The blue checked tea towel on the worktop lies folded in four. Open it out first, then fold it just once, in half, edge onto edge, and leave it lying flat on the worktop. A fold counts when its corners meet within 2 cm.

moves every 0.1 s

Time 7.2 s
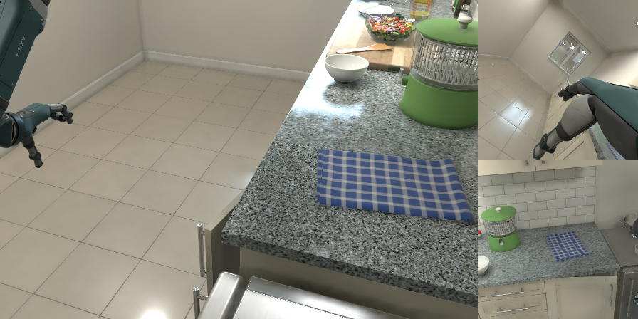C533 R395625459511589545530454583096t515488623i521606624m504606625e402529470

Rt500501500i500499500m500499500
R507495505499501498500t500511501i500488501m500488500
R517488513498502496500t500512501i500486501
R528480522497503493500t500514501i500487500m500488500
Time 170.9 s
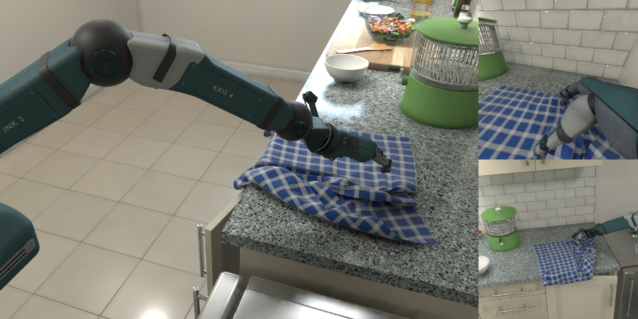C533 R564635456526578556593494464096t515491624i521603625m504603625e447558411

R492494489491495502500t500515501i500488500m500487500
R488490485488493503500t500514501i500488500m500487501
R487489484487492503500t500511500i500489500m500487501
R487488483486491504500t500511500i500488500m500488500
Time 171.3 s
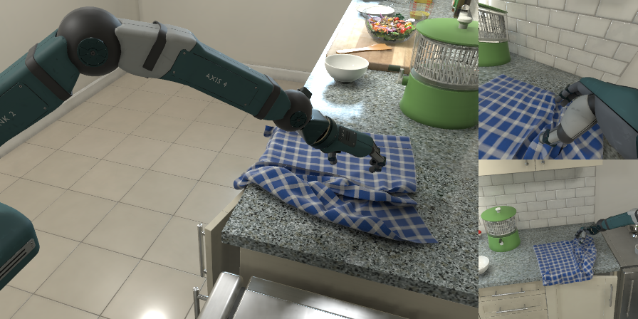C533 R559631449519588544596492475064t515507625i521587626m504587626e444553409

R487488481486491504500t500512500i500489500m500488500
R487490481486490504500t500503500i500499500m500499500
R487492482487490504500t501516498i500491499m500495499
R487495482487490503500t500502500i500495500m500496500
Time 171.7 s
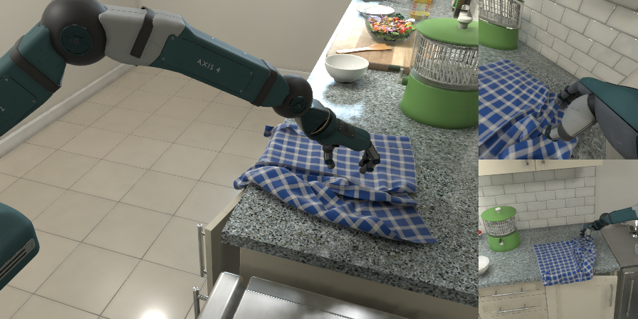C533 R554628441509595528599494490042t515520624i521577625m504579625e441548406

R487498480488490503500t500499500i500498500m500498500
R487498479488490502500t501512498i500491499m500494499
R486499479488490502500t500499500i501500500m500499500
R485499478488489502500i500501500
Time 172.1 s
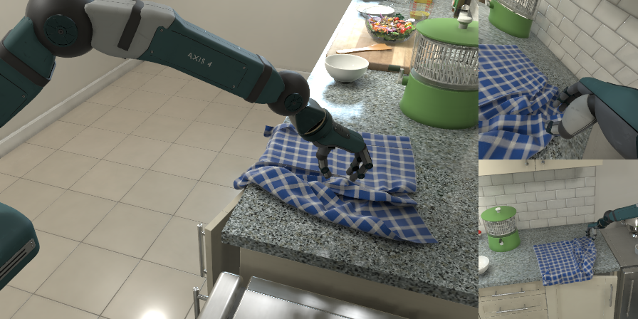C533 R548627432503599513600496505035t516524624i521572625m504574625e438544403

R485501478489490502500
R486501480490491502500
R489501484492493502500t500499500
R494499491495496501500
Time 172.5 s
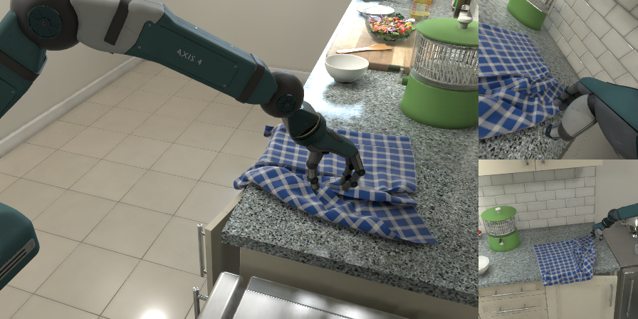C533 R543628424501600500599499517042t515519624i521575625m504575625e435541401

R498500496
hold
hold
R495501510502501500500t500501500
R489503520505502499500t500507499i500496499m500498499
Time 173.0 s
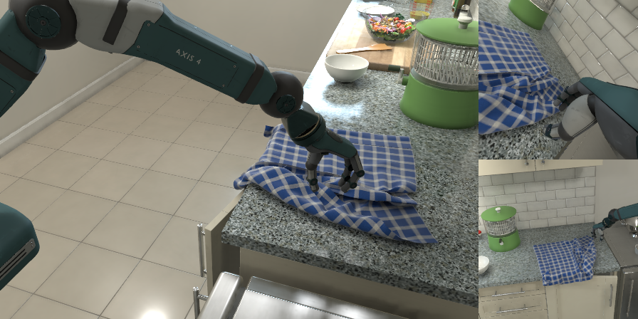C533 R542628425500600501599500517042t515519624i521575625m504575625e434540401

R486506528506503498500t500502500i500497500m500497500
R486507529507503498500t500508499i500495500m500497500
R488508529507503499500t500499500i500501500m500501500
R488507529507503499500i500501500m501500500
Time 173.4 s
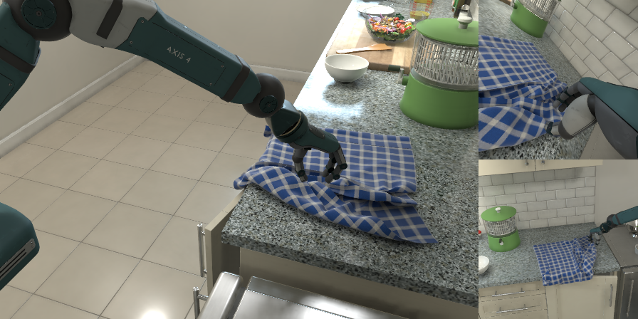C533 R537630436503599510599496513032t515525624i521571625m504573625e432538404

R489506529507503499500
R489505529507503499500m500499500
R489505529507503499500
R488504528508503499500
